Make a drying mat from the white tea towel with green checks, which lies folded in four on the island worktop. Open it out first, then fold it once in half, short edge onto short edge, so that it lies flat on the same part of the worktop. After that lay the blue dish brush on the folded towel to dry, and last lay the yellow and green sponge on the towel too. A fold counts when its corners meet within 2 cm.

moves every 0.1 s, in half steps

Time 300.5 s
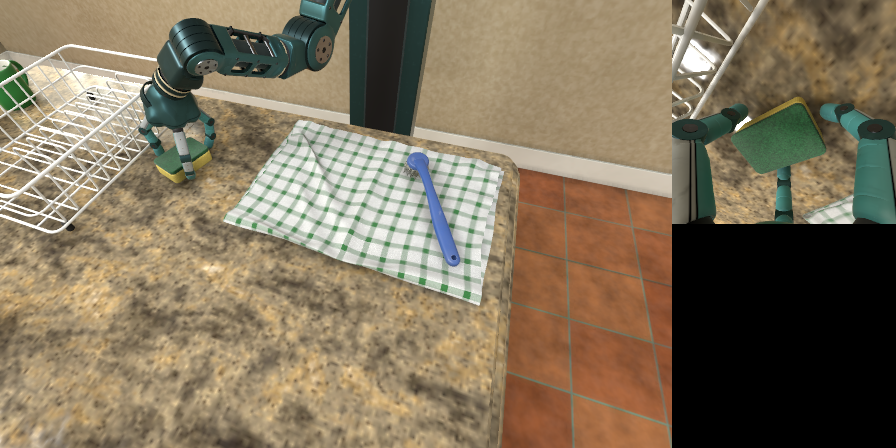C552 R416621390486599499598514487094t500445652i548528652m452528652e480589436

Rt500508500i493496500m507496500
Rt500512500i489494500m510494500
Rt500512500i489494500m510494500
Rt500512500i490494500m510494500
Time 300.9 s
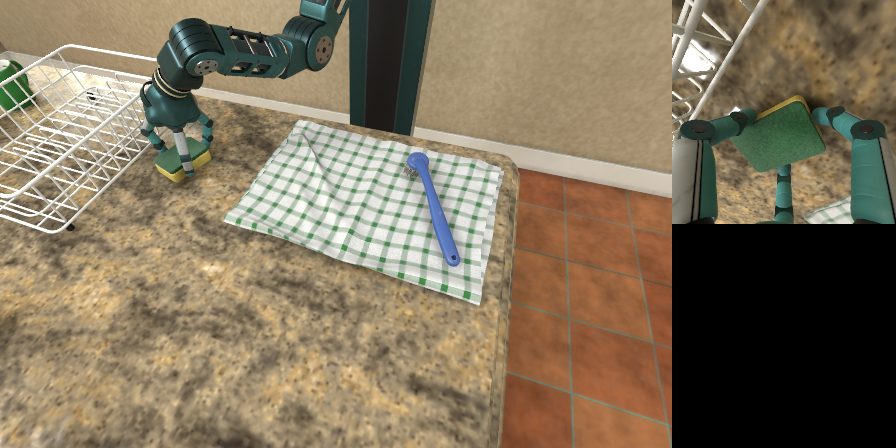C552 R416621390486599499598514487073t500456653i539522652m461523653e480589436

Rt500502500i497498500m504498500
Rt500507498i491495498m510494498
Rt500512497i485491496m516491496
Rt500513497i484491496m516491496
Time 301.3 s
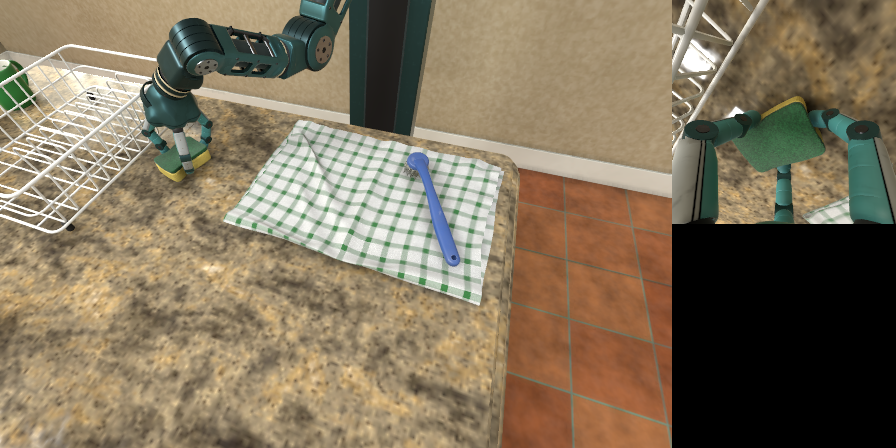C552 R416621390486599499598514487059t500462652i532519651m468519652e480589436

Rt500512497i486492496m514492496
Rt500511498i487493497m513493497
Rt500511498m512493497
hold
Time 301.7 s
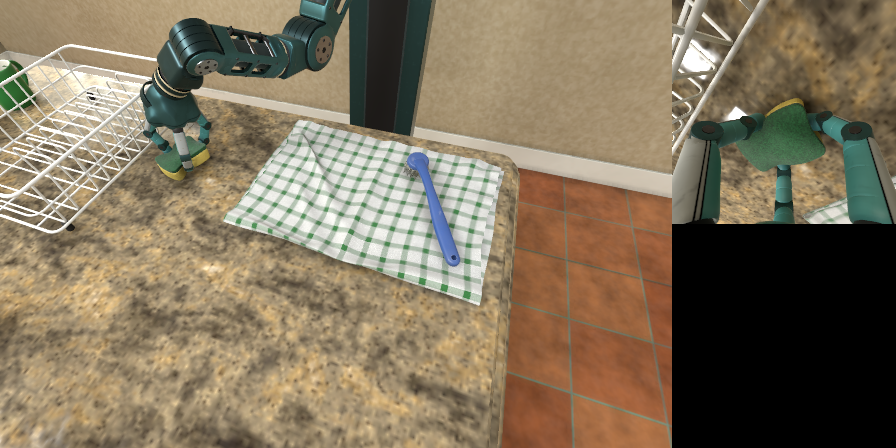C552 R416621390486599499598514487047t500468651i527516651m472516651e480589436

Rt500507499i492496498m508495498
R500496500t500504499i496498499m504497499
R503480500t500502500i498499500m503498500
R507460501t500502500i498499500m502499500
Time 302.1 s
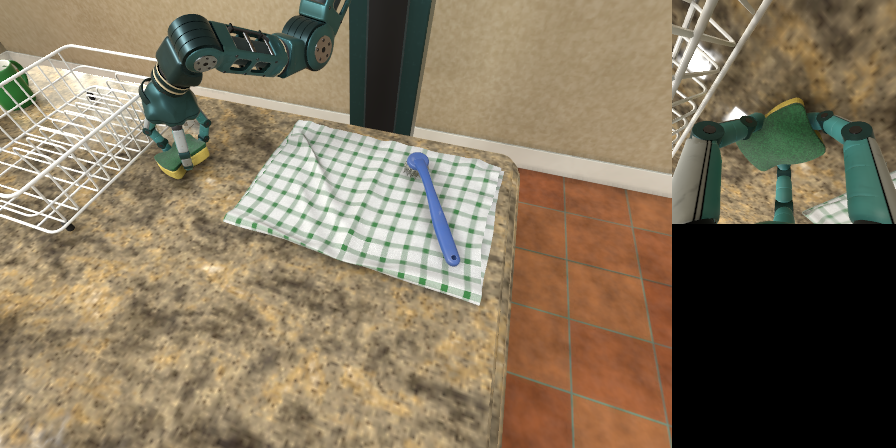C552 R416619390486599499598514487052t500466652i529517652m470517652e480589436

R518446501t500502500i498499500
R527442500m503498499
R531446499t500503499i497498499m503498499
R528456499t500503499i497498499
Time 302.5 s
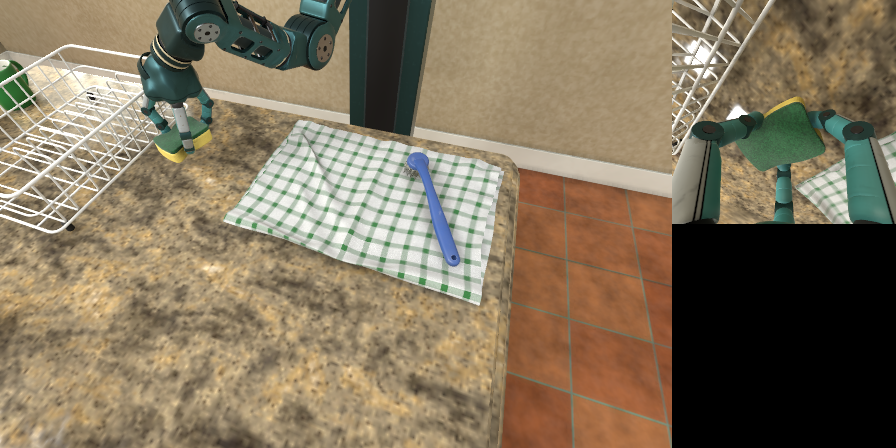C552 R421608390486599498598514487057t500464653i532518653m468519653e481587434

R518474501
Rm504498499
hold
Ri496498499
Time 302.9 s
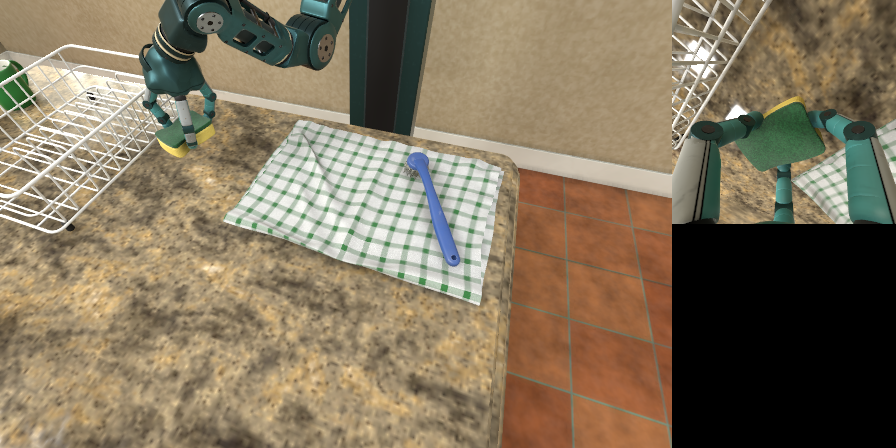C552 R423606390486599499598514487058t500464653i533519653m467519653e481587433

R504500498
R525500496500494500500i495497499m505497499
R551498492499486499500t500505499m506497499
R577498490499478499500i494496499m506496499
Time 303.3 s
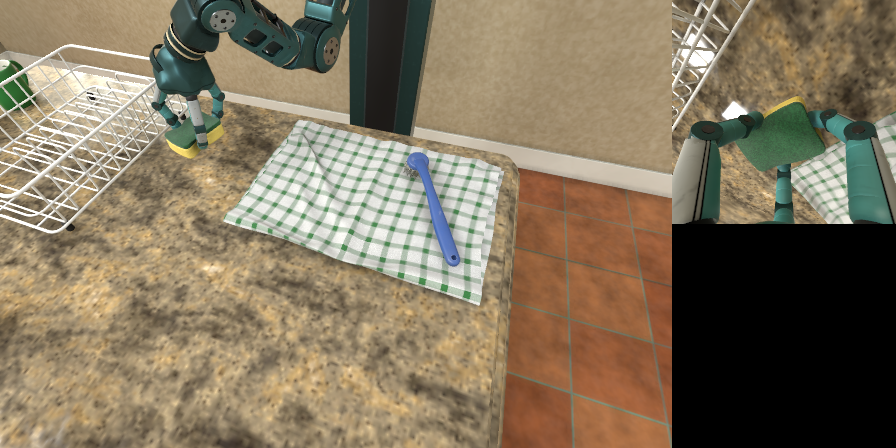C552 R430605389487599497599513493058t500464653i533519653m467519653e484589433

R597498486499474499500
R606498486497472500500
R607496485497472500500t500504499i495497499m505497499
R607498485499472499500
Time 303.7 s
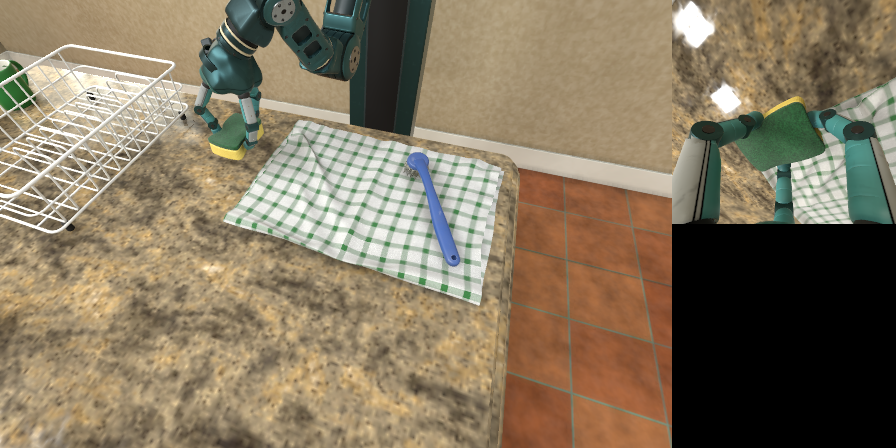C552 R448605386487599493599514510058t500464653i532519653m467519653e495595435

R606500486499472499500i496498499
R606504486499474499500m504497499
R606506486501474499500
R606508486503476500500t500503499
